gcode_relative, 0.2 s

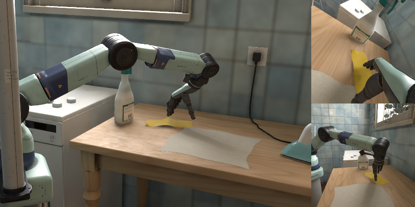R 154 -660 55, -7 -4 -100, 87 49 -8, 96, tips 15 -12 123, 21 104 125, 4 106 125, -13 107 122, -28 104 102. Camera -1139 32 489, 88 -39 -26, -40 -92 4

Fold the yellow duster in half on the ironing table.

G91 G1 X-1.2 Y-5.6 Z-14.1
